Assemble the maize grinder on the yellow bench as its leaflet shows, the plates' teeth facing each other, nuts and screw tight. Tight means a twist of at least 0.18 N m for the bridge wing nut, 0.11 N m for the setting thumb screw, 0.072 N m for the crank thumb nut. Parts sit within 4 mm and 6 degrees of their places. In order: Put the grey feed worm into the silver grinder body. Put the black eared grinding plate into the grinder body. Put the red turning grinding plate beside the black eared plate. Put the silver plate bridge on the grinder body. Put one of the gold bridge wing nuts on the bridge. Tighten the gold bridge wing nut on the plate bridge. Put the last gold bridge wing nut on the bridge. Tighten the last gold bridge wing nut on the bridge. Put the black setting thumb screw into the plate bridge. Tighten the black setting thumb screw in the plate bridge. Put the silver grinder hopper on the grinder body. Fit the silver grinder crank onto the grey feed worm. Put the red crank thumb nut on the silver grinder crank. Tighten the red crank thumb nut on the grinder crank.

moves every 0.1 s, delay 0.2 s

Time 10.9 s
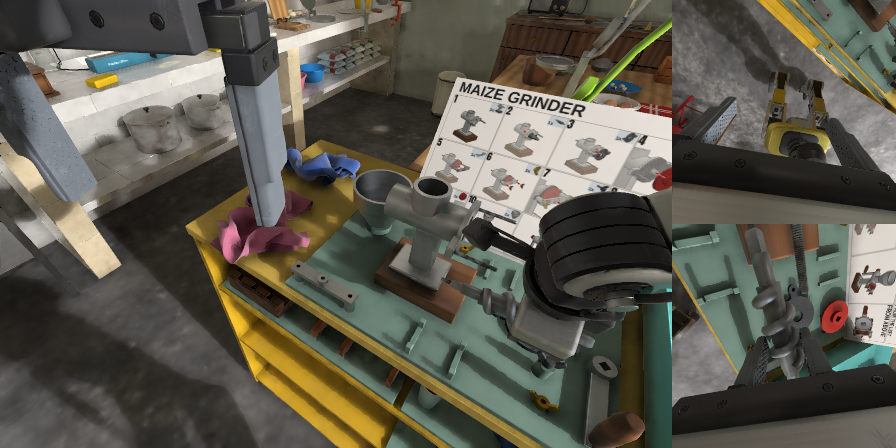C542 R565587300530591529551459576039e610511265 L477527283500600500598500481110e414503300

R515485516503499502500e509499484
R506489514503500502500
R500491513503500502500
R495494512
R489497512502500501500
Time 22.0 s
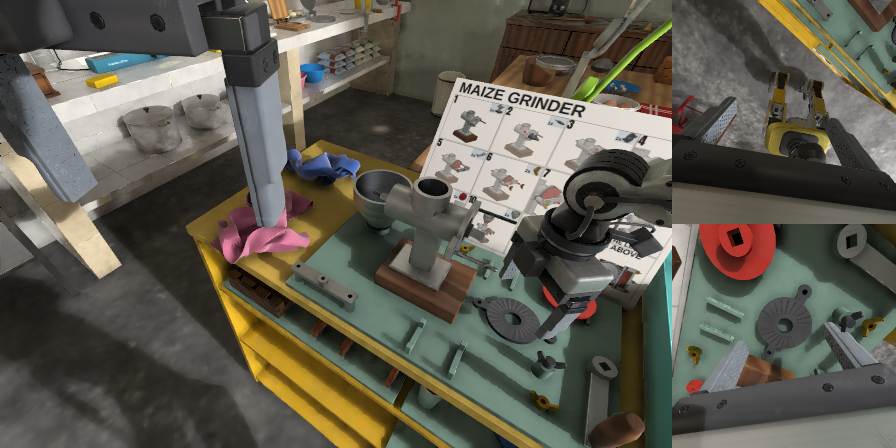C542 R572603315500600500511500401094e615523263 L477527283500600500598500481110e414503301

R500515499
R500513500
R500508500
hold
hold
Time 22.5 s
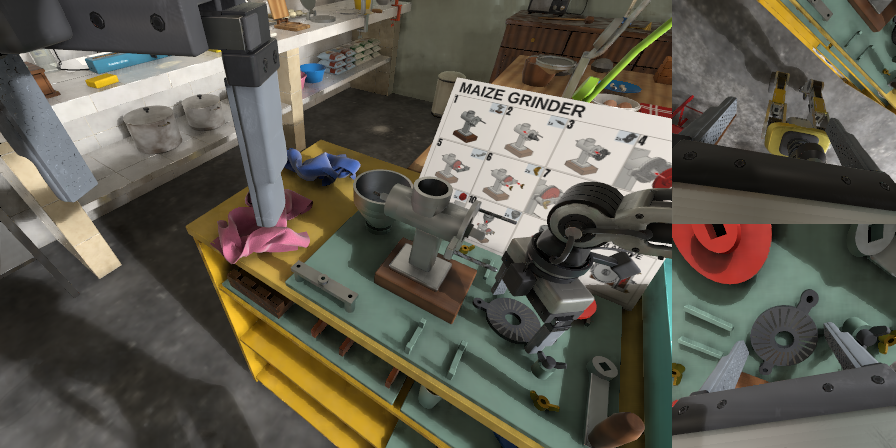C542 R572613315500600500511500401094e614528264 L477527283500600500598500481110e414503301

R500500500500500500460
R500500500500500500460
R500501500500500500460
R500501500500500500490
R500501500500500500490
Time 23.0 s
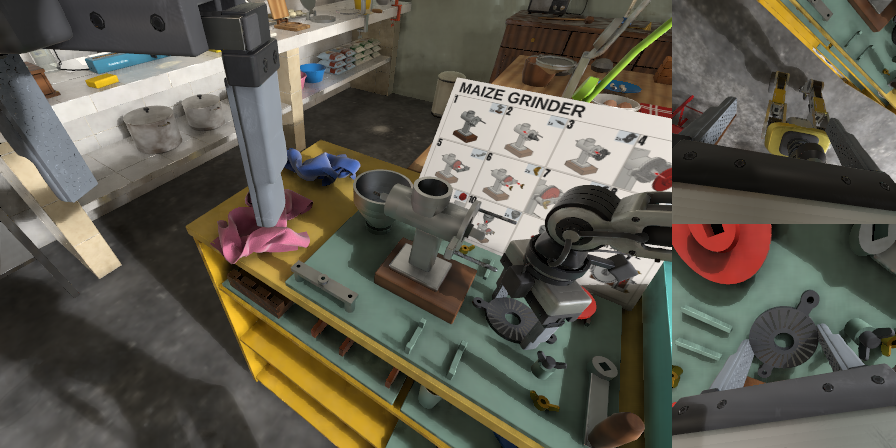C542 R572613315500600500511500401078e614528264 L477527283500600500598500481110e414503300

R500501500500500500490
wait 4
R500492500
R500484500500499501500
R501479502502496505500
R502478503505491510500
R503477505510484516500
R502474506516479521500
